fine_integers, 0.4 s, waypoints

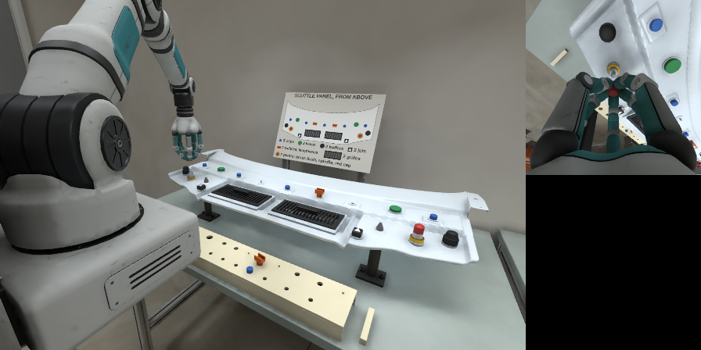R 577 376 235, 0 0 -100, -1 -100 0, 15, tips 0 -15 145, 15 -5 146, 9 13 146, -9 12 146, -14 -4 146. Base. Camera -66 -357 485, 80 50 -33, 53 -85 1
57727,37618,23544,31404,-138,23,1480,0,-1538,14536,1478,-526,14579,923,1263,14563,-872,1242,14563,-1426,-420,14587,0,0,0

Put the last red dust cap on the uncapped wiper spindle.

57591,37450,23124,31414,-132,43,37,0,-404,13874,-349,99,13424,-161,-257,13437,276,-186,13470,370,231,13406,2,-2,0
